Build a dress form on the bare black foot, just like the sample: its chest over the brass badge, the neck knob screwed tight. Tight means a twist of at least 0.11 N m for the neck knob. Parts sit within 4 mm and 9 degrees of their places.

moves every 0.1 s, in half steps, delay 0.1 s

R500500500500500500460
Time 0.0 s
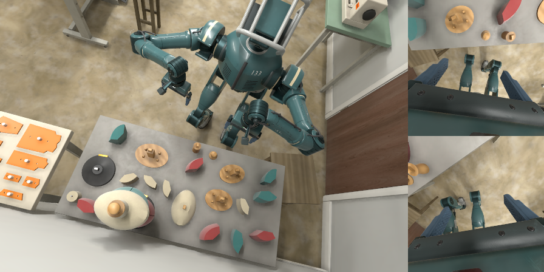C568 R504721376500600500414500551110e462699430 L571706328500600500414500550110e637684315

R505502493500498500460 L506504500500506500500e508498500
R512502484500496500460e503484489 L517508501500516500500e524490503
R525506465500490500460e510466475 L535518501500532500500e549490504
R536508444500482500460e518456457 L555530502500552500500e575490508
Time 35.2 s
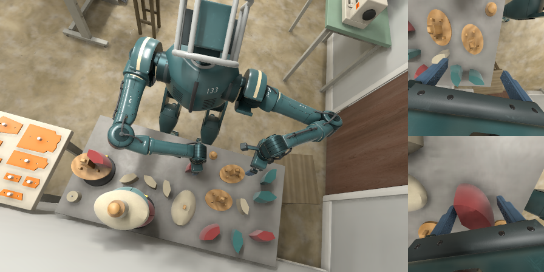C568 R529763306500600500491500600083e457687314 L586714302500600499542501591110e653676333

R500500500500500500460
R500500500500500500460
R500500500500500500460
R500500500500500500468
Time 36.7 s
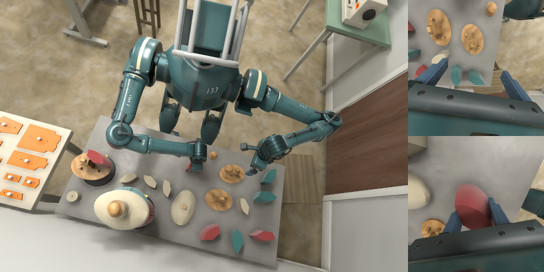C568 R528756307500600499490501600050e455683314 L586714302500600499542501591110e653676333

R441432512501504501500
R415438519501506501500
R398450524500506500500
R385458525501506499500
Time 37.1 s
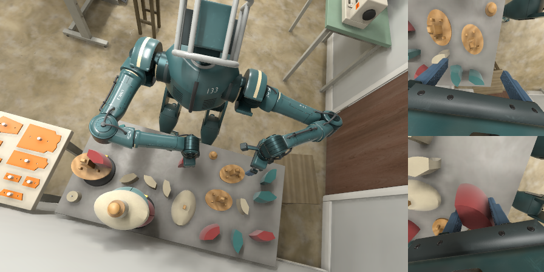C568 R517744309500600499493501600050e443676317 L586714302500600499542501591110e653676333

R381464523501506501500e387472571
R378468526501506501500e392472586
R376472530501506501500
R381476529501506501500
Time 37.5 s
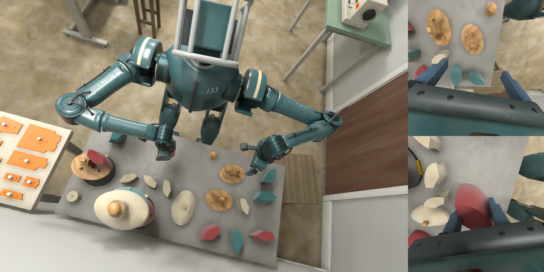C568 R488735315501600499498501600050e413670338 L586714302500600499542501591110e653676333

R381476526501506501500
R378476528501506501500
R376474533501506501500
R375474531501506501500
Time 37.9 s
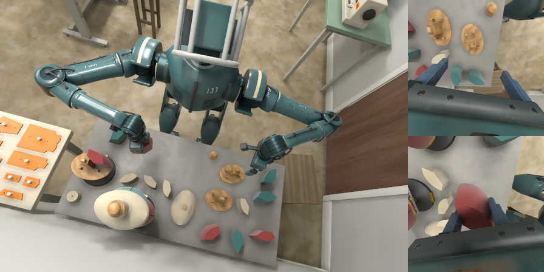C568 R465730320501600499502501600050e400670358 L586714302500600499542501591110e653676333

R374474527501506501500
R373478520
R376480514501504501500
R375480507499506501500
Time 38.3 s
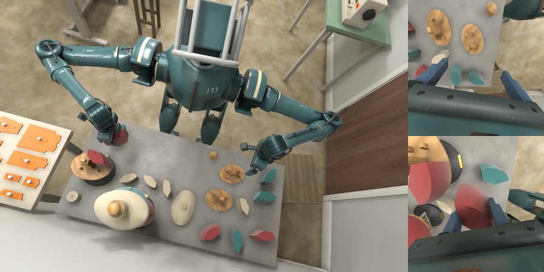C568 R435724326501600500506500600050e392675391 L586714302500600499542501591110e653676333

R377484497499506501500
R382490476501506501500
R395500457501506501500
R427512445500506503500e499490460
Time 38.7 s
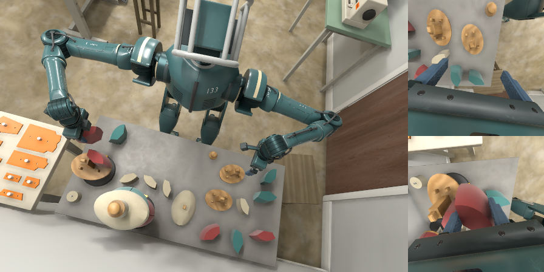C568 R412721325501600499510501600050e393677397 L586714302500600499542501591110e653676333

R461520438500506503500e499484450
R492522443
R513526451
R518524466
